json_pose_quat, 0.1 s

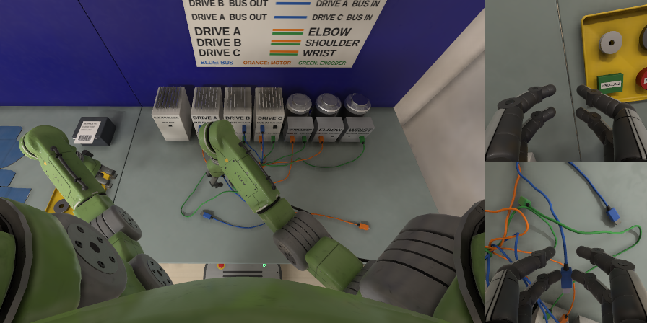R 400 67 961, 1 1 -100, -49 87 0, 28, tips 19 -22 146, 18 22 146, -18 14 144, -18 -14 144. L 395 502 942, 2 -1 -100, 18 98 -1, 28, tips 19 22 146, 18 -22 146, -18 -23 147, -18 22 146. Base. Head 0 62. Camera 97 2 1647, 47 0 -88, 0 -100 0
{"right": {"position": [0.400, 0.067, 0.961], "rotation": [0.007, -0.255, 0.967, 0.004], "gripper": 0.028, "thumb": [0.019, -0.022, 0.146], "index": [0.018, 0.022, 0.146], "middle": [-0.018, 0.014, 0.144], "ring": [-0.018, -0.014, 0.144]}, "left": {"position": [0.395, 0.502, 0.942], "rotation": [0.012, 0.089, 0.996, -0.004], "gripper": 0.028, "thumb": [0.019, 0.022, 0.146], "index": [0.018, -0.022, 0.146], "middle": [-0.018, -0.023, 0.147], "ring": [-0.018, 0.022, 0.146]}, "base": [0.000, 0.000, 0.000], "head": [0.002, 1.080]}

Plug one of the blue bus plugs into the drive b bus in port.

{"right": {"position": [0.419, 0.064, 0.976], "rotation": [0.011, -0.165, 0.986, 0.002], "middle": [-0.018, -0.003, 0.137], "ring": [-0.018, 0.003, 0.137]}, "left": {"position": [0.395, 0.501, 0.943], "rotation": [0.012, 0.089, 0.996, -0.003], "index": [0.018, -0.022, 0.147], "ring": [-0.018, 0.023, 0.146]}}
